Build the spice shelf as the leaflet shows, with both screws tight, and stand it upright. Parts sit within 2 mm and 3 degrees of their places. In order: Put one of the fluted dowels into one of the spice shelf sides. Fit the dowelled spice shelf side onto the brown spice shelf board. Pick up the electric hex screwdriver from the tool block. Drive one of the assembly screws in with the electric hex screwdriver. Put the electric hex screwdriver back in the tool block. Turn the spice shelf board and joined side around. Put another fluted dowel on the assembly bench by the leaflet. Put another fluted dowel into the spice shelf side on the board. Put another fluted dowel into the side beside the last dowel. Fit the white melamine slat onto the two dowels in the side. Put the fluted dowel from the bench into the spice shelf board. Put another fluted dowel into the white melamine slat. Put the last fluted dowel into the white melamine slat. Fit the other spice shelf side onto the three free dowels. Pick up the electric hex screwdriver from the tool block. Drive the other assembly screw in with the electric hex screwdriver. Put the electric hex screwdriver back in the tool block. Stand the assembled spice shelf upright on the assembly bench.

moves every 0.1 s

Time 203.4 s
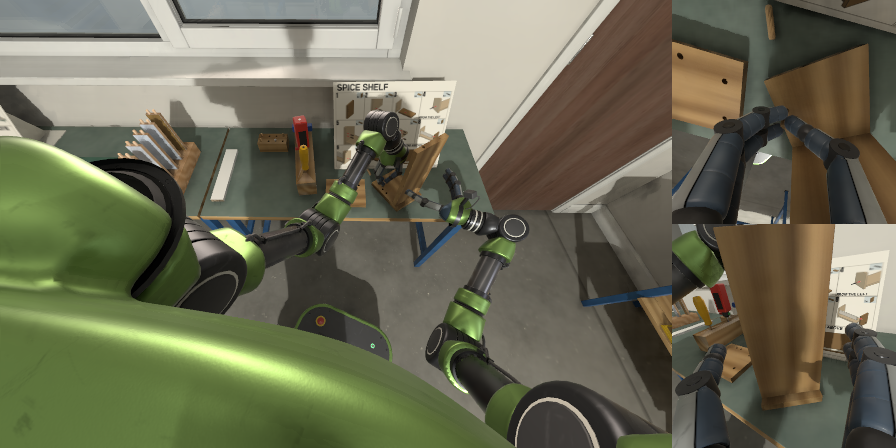C562 R573641358453505588588500547126t500425645i512574647m488574647e570656245 L546667382492599493599509514000t500509644i512495644m488493646e488639316

hold
Lt500497499i500498500
Li500498500
Li500498500m500505498
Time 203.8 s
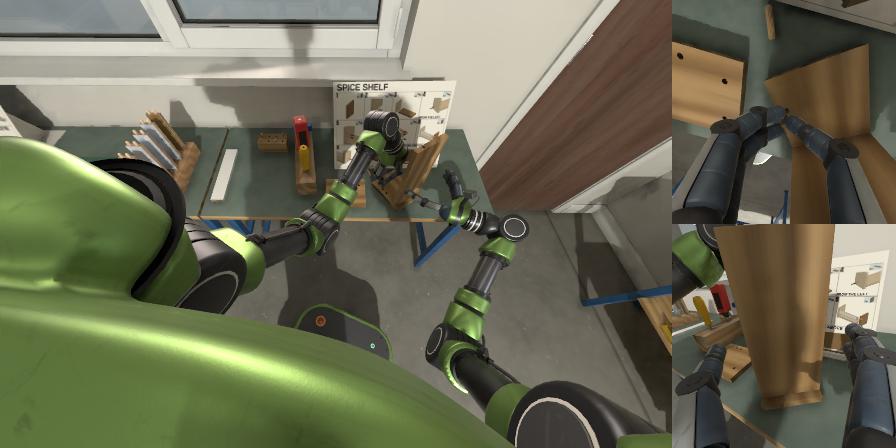C562 R573641358453505588588500547126t500425645i512574647m488574647e570656245 L546667382492599493599509514000t500510645i512493644m488493646e488639316

Lt500496498i500497500
hold
hold
hold
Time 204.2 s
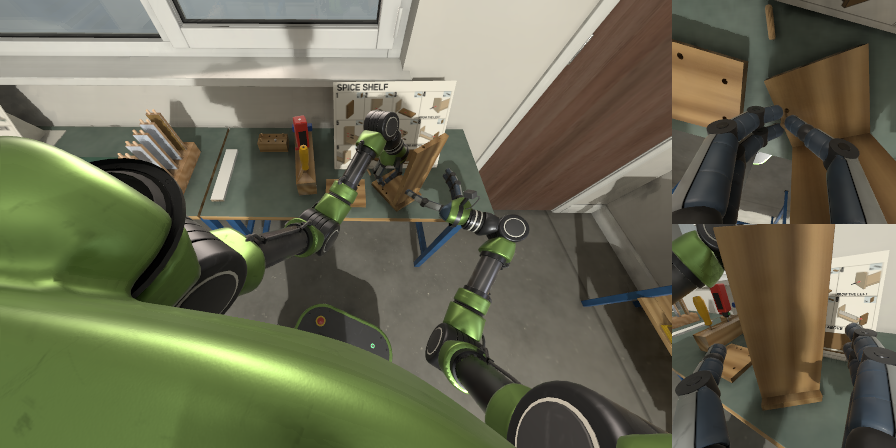C562 R573641358453505588588500547126t500425645i512574647m488574647e570656245 L546667382492599493599509514001t500509645i512490644m488493646e488639316

Li500495502
Li500496501
hold
Li500497500
Li500497500
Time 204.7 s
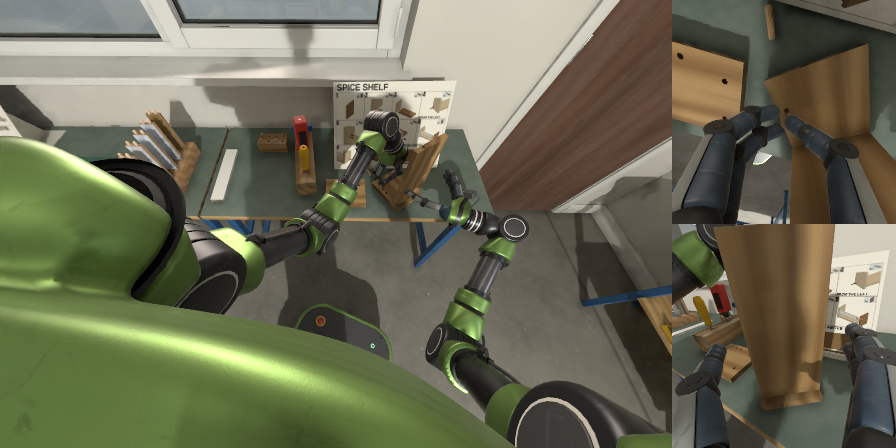C562 R573641358453505588588500547126t500425645i512574647m488574647e570656245 L546667382492599493599509514003t500509645i512486646m488493646e488639316

Li500497500
Li500496501
hold
hold
L500504499499500501500
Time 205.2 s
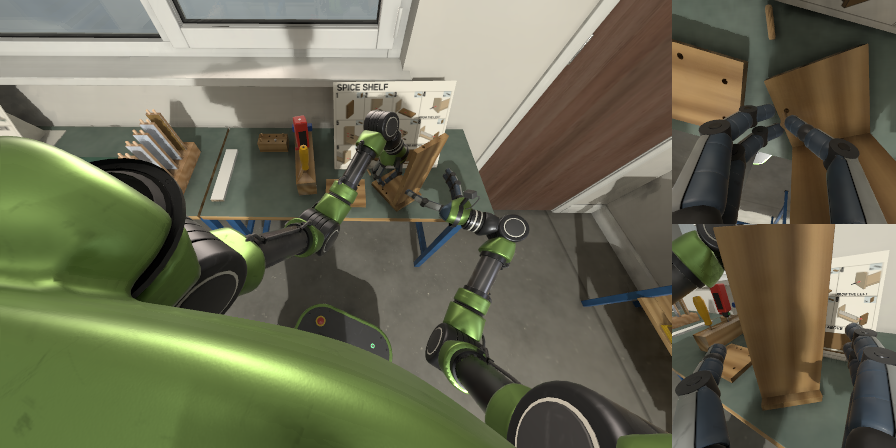C562 R573641358453505588588500547126t500425645i512574647m488574647e570656245 L546667382492599493599509514005t500509645i512482646m488493646e488639316

L500508499498500501500
hold
L500504500
hold
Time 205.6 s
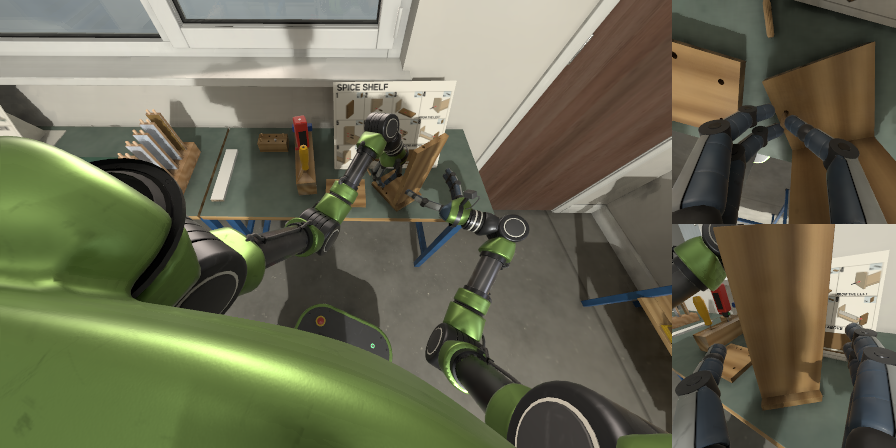C562 R573641358453505588588500547126t500425645i512574647m488574647e570656245 L546669382491599491598510514005t500509645i512482646m488493646e488639316

hold
hold
L499499499503500499500
L499500498506500498500
L499501498
